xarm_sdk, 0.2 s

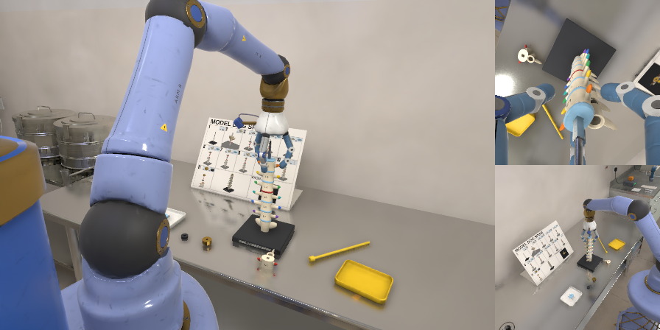R 524 -181 236, 0 0 -100, 95 -32 0, 56, tips 0 -36 147, 32 18 146, -31 18 147. Base. Camera -270 -190 525, 93 8 -35, 10 -99 4
arm.set_servo_cartesian([523.7, -180.9, 236.4, -179.9, 0.0, 71.5])
arm.set_gripper_position(335)
arm.move_thumb(0.0, -35.8, 146.6)
arm.move_index(31.5, 18.1, 146.3)
arm.move_middle(-30.9, 18.4, 146.6)
base.move(0.0, 0.0, 0.0)

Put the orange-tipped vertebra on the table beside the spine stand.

arm.set_servo_cartesian([525.6, -179.9, 236.1, -179.9, 0.0, 71.5])
arm.set_gripper_position(338)
arm.move_thumb(0.0, -35.2, 146.5)
arm.move_index(31.6, 18.1, 146.2)
arm.move_middle(-30.7, 18.4, 146.6)
